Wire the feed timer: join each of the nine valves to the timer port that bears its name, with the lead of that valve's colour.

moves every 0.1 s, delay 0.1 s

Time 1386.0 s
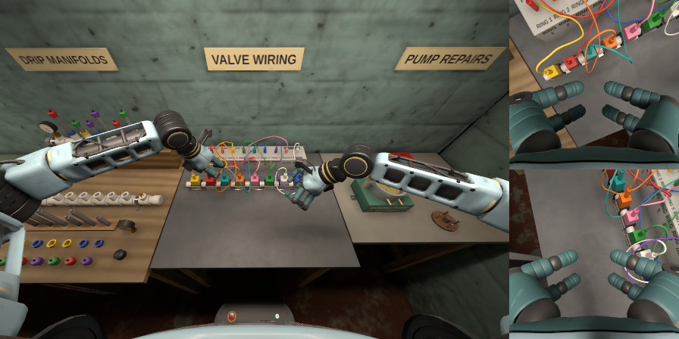C549 R527614322443581515526500597037t519473611i519527611m481527611r481473611e617559265 L460609339517594529588499452022t519519609i519481609m481481609r481519609e390557276 E500549

L497506478506523494500
L497507478506524494500
L497507479506524495500
L497506480506523495500
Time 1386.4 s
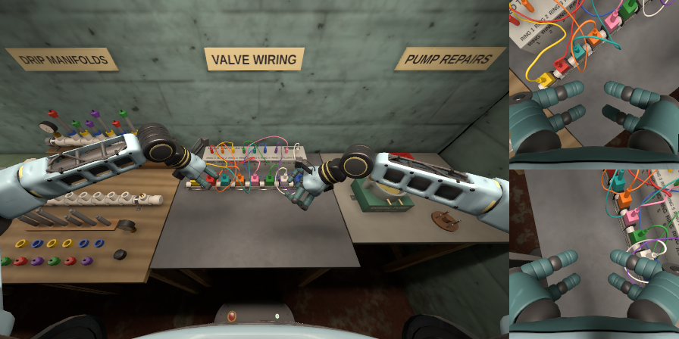C549 R527614322443581515526500597037t519473611i519527611m481527611r481473611e617559265 L459611333530591529572498431022t519519609i519481609m481481609r481519609e384558268 E500549

R500499499 L497506481506522495500
L498505483505519495500
L498505486504515496500
L499503491503510497500
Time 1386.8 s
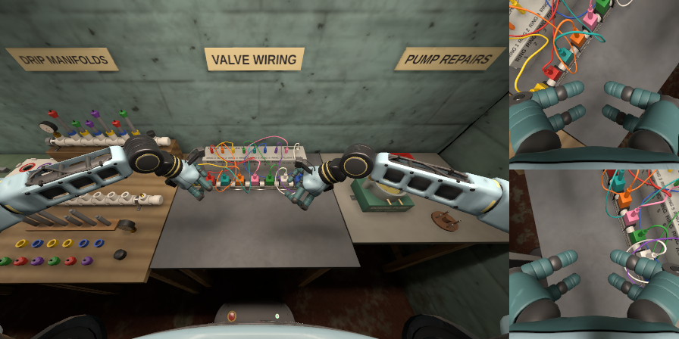C549 R527614322443581515526500597037t519473611i519527611m481527611r481473611e617559265 L458613328541588526555500416022t519519609i519481609m481481609r481519609e380559261 E500549

hold
L500500497
L500500498500501500500
hold
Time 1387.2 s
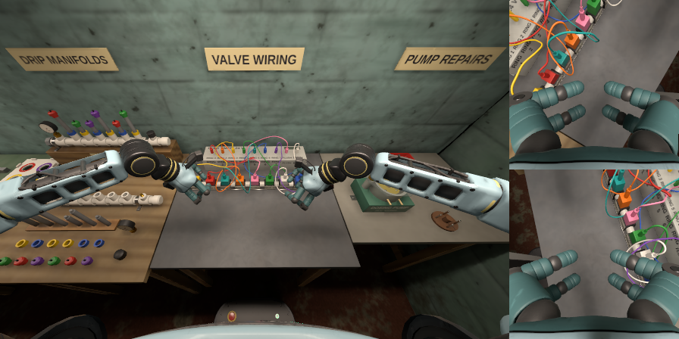C549 R527614322443581515526500597037t519473611i519527611m481527611r481473611e617559265 L458614326543587526551500414022t519519609i519481609m481481609r481519609e379559260 E500549

hold
hold
L500499499
hold
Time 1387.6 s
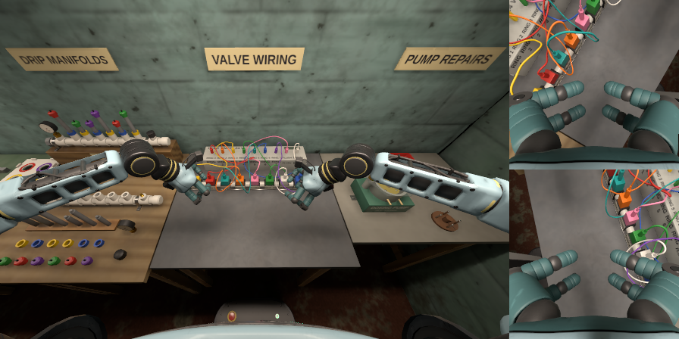C549 R527614322443581515526500597037t519473611i519527611m481527611r481473611e617559265 L458614326543587525551500414022t519519609i519481609m481481609r481519609e379559260 E500549

hold
hold
hold
hold
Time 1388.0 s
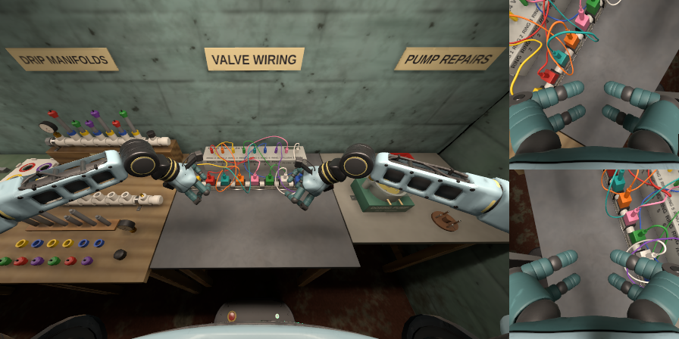C549 R527614322443581515526500597037t519473611i519527611m481527611r481473611e617559265 L458614326543587525551500414022t519519609i519481609m481481609r481519609e379559260 E500549

done
